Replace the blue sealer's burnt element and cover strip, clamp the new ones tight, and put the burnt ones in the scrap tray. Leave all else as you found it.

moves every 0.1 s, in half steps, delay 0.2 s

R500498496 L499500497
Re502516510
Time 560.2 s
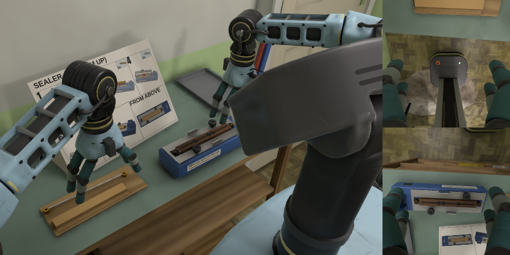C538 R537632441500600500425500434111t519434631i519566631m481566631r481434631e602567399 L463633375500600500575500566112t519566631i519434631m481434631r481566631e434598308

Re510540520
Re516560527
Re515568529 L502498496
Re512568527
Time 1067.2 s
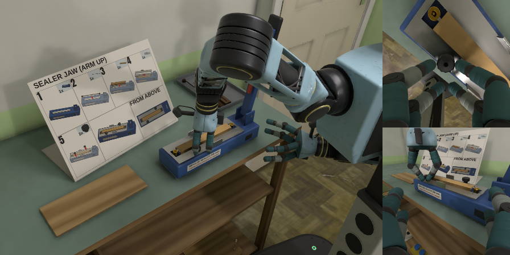C538 R568667449402502519519499598111t519434631i519566631m481566631r481434631e698667436 L518668442500600500515500599025t519519631i519478631m481491631r481510631e526563384

Lt500490497i500517495m500514493r500486493
Lt500479491i500532485m500528480r500472481
Lt500476488i500536480m500533474r500468475
Lm500533475
Lt500475486i500538476m500535471r500466472
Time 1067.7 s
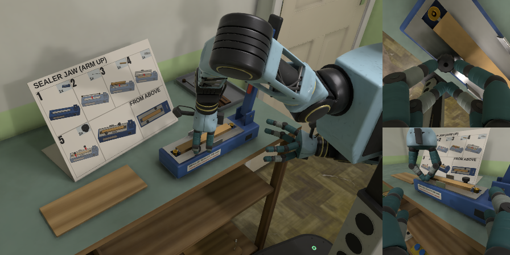C538 R568667449402502519519499598111t519434631i519566631m481566631r481434631e698667436 L518668442500600500515500599018t519517630i519482631m481495630r481505630e526563384

L501498498500504500500i500539475m500536470r500465471
L502500496500510500500
L502504496500516500500t500481490i500534478m500534472r500467473
L501504498500518500500i500531479m500535471r500466472
L501504498501520498500t499480490m500535470
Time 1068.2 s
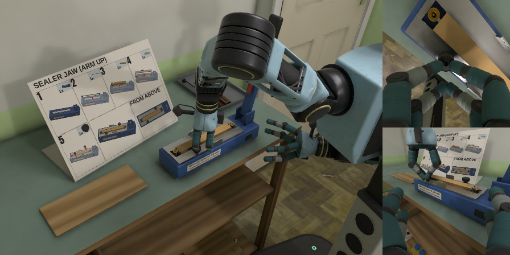C538 R568667449402502519519499598111t519434631i519566631m481566631r481434631e698667436 L518668441499600500518500598007t519512627i519488628m481496630r481505630e527563384

L501504498499520497500
L499504497499520497500
L499504497498520499500
L499504497500522500500
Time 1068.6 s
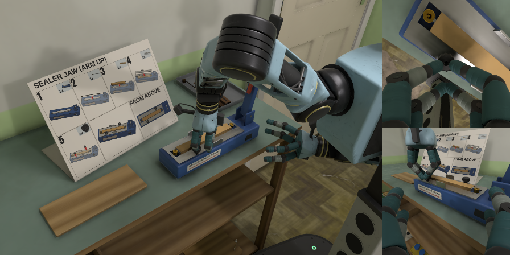C538 R568667449402502519519499598111t519434631i519566631m481566631r481434631e698667436 L518668441499600501528500596007t520511627i519488628m481496630r481505630e527563383

L499506497500522500500
L499506497500522500500
L499506497498522499500
L499506497498520499500
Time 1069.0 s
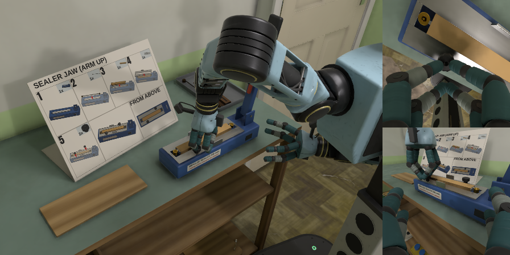C538 R568667449402502519519499598111t519434631i519566631m481566631r481434631e698667436 L518667440499600501539500592006t520511628i519489628m481496630r481505630e527564382

L499504497499516497500
L499506497501512498500
L499506497500510500500
L501506498498508499500
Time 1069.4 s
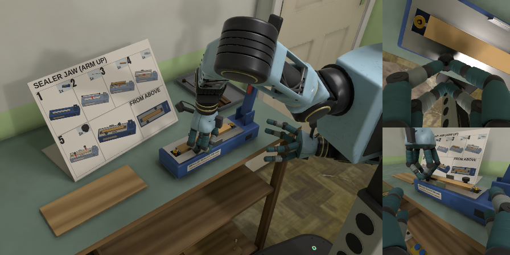C538 R568667449402502519519499598111t519434631i519566631m481566631r481434631e698667436 L518667440499600500548500587006t520511628i519489628m481496630r481505630e527564382

L501504498498508499500
L499504497498510499500
L499504497498516499500
L497504497498520499500
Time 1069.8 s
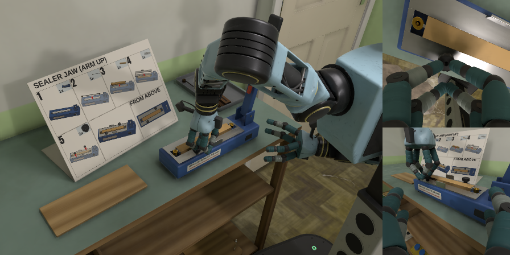C538 R568667449402502519519499598111t519434631i519566631m481566631r481434631e698667436 L518667440499600501552500585006t520511628i519489628m481496630r481505630e528564381

L497504497498522499500
L497506497500522500500
L497506497500522500500
L497506497500522500500
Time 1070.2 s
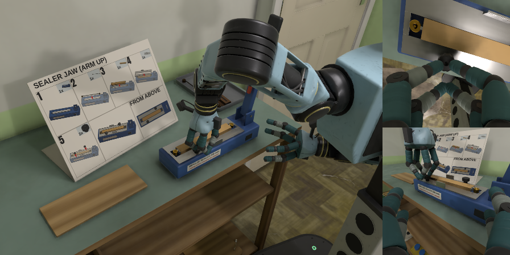C538 R568667449402502519519499598111t519434631i519566631m481566631r481434631e698667436 L517667439500600500560500580006t520511628i519489628m481496630r481505630e528564381

L497506497498522499500
L497506497498520499500
L498506499498516499500
L498506499498512499500
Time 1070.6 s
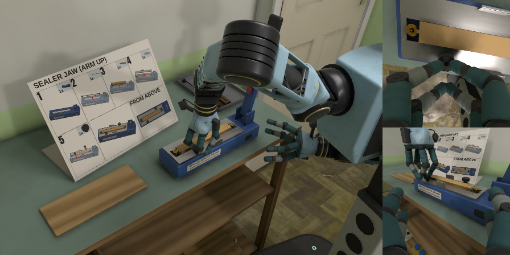C538 R568667449402502519519499598111t519434631i519566631m481566631r481434631e698667436 L517667439499600501569500573006t520511628i519489628m481496630r481505630e528565380

L498504499498510499500
L498504499498510499500
hold
L500504500498508499500
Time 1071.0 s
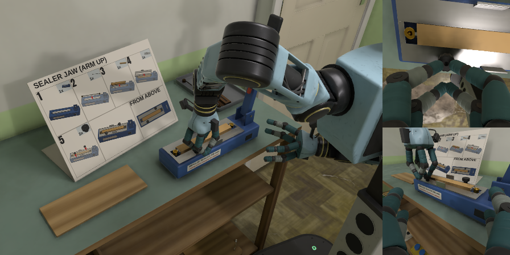C538 R568667449402502519519499598111t519434631i519566631m481566631r481434631e698667436 L517667439500600501574500568006t520511628i519489628m481496630r481505630e528565380

L500504500500508500500
L498504499500510500500
L498504499500510500500
L498504499498510499500
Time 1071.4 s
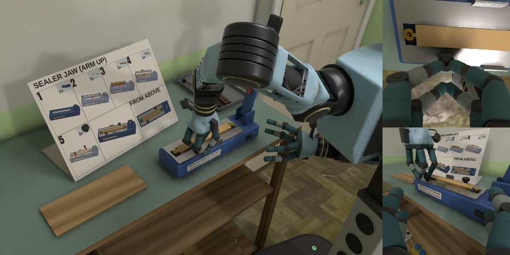C538 R568667449402502519519499598111t519434631i519566631m481566631r481434631e698667436 L517667439500600501576500565006t520511628i519489628m481496630r481505630e528565380

L500504500498508499500
L498504499498512499500
L498504499500516500500
L498504499500518500500
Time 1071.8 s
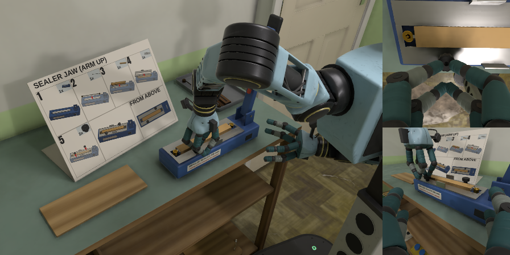C538 R568667449402502519519499598111t519434631i519566631m481566631r481434631e698667436 L517667438500600501579500562006t520511628i519489628m481496630r481505630e528565379

L498504499499514502500
L498504499497512501500
L498504499498510499500
L498504499498510499500
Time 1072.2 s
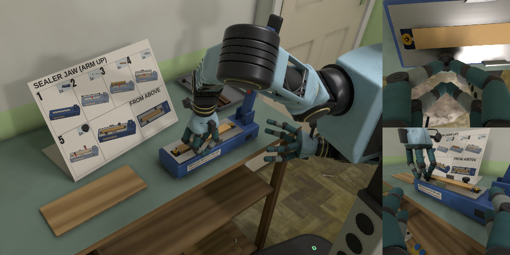C538 R568667449402502519519499598111t519434631i519566631m481566631r481434631e698667436 L516667438500600501583500555006t520511628i519489628m481496630r481505630e528565379

hold
L498504499498512499500
L498504499498516499500
L498506499500516500500
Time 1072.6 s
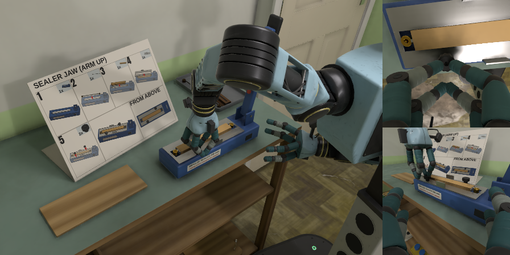C538 R568667449402502519519499598111t519434631i519566631m481566631r481434631e698667436 L516667438500600501586500552006t520511628i519489628m481496630r481505630e528566379

L500506500499512502500
hold
hold
hold
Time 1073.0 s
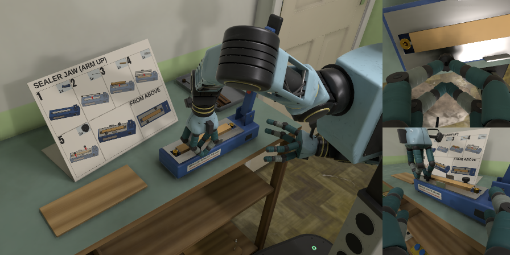C538 R568667449402502519519499598111t519434631i519566631m481566631r481434631e698667436 L516667438500600501589500546006t520511628i519489628m481496630r481505630e528566379

L499500502500500500500
hold
hold
hold
L502500501500500500500
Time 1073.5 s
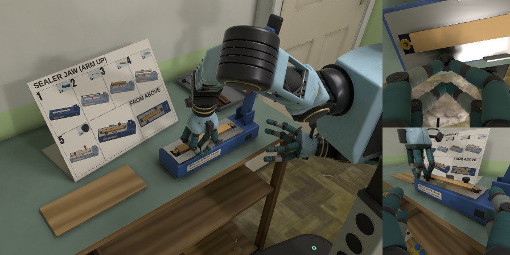C538 R568667449402502519519499598111t519434631i519566631m481566631r481434631e698667436 L516667438500600501589500546006t519511628i519489628m481496630r481505630e528566378

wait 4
Lt499484492i500527483m500531476r500470477
Lt499495498i500512494m500511491r500489491
Lt499509503i500493502m500488500r500512500
Lt499513503i500487503m500481501r500519501
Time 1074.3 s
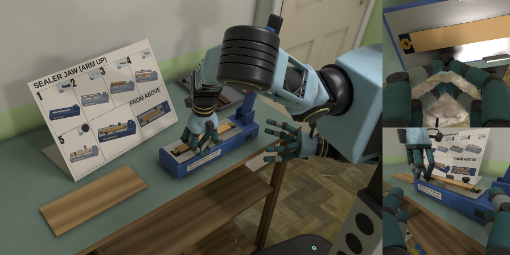C538 R568667449402502519519499598111t519434631i519566631m481566631r481434631e698667436 L516667438500600501589500547006t519511628i519489628m481496630r481505630e528566378

L502500501t499515503i500485503m500482502
Lt500514503i500485503
Lt500504501i500494501
Lt500499500i500499500
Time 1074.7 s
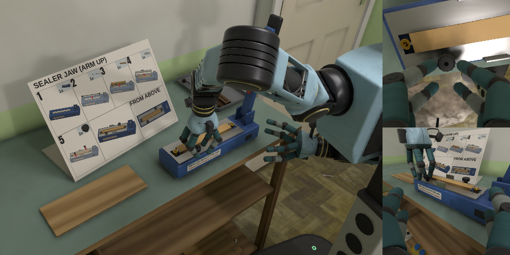C538 R568667449402502519519499598111t519434631i519566631m481566631r481434631e698667436 L516668438500600501589500546030t518524631i519478631m481479631r481521630e528566378

Li500502500
hold
Li500502500
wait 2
L503508499498502499500
L502514496496504498500
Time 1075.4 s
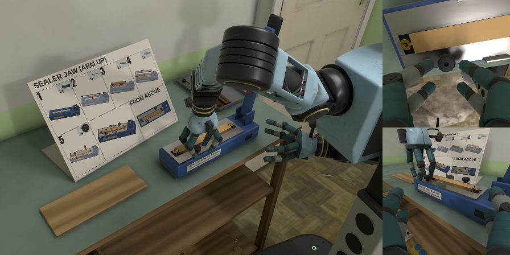C538 R568667449402502519519499598111t519434631i519566631m481566631r481434631e698667436 L516668438500600501589500546033t518525631i519476631m481476631r481524631e528566378

L501514498
hold
L502502501
hold
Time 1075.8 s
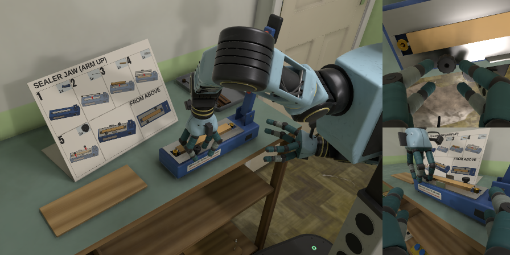C538 R568667449402502519519499598111t519434631i519566631m481566631r481434631e698667436 L516670438501600500590500544033t518525631i519476631m481476631r481524631e527567379

hold
L502496501t500497499i500506498m500505499r500496499
L502494501t500489497i500517495m500516495r500484496
Lt500496500i500505500m500504500r500496500
Lt500498501i500499501m500502501r500498501
Lt500504501i500496501m500500502r500500502
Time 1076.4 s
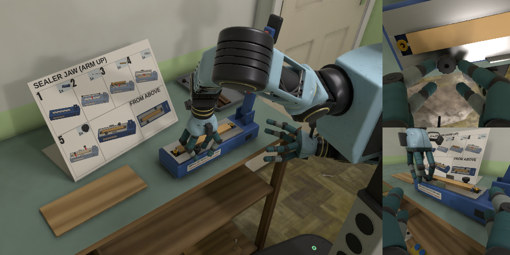C538 R568667449402502519519499598111t519434631i519566631m481566631r481434631e698667436 L516669438501600500590500544024t518521630i519481630m481481630r481520630e527567380

hold
Lm500504500r500497500
Lt500501500m500504500r500496500
Lm500504500r500496500
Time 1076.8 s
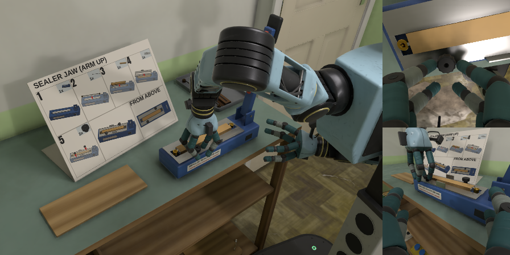C538 R568667449402502519519499598111t519434631i519566631m481566631r481434631e698667436 L516669438501600500590500544027t518522631i519479631m481484631r481516631e527567379

Lm500504500r500496500
Lm500504500r500496500
Lm500504500r500496500
Lm500504500r500496500
